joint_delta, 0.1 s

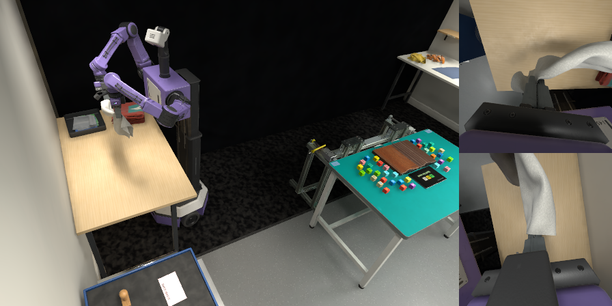R joints 169 10 33 110 23 -60 -40, 418 -6 1217, 6 42 -90, 99 -14 0, 2. L joints 120 49 91 109 68 134 -7, 417 174 1231, 0 0 -100, -35 -94 0, 6. Torso joints 809. Base. Camera 795 1629 2219, -48 -59 -65, -81 57 8

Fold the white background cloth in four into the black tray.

R500500500501499501499498 L500500500500500500500494
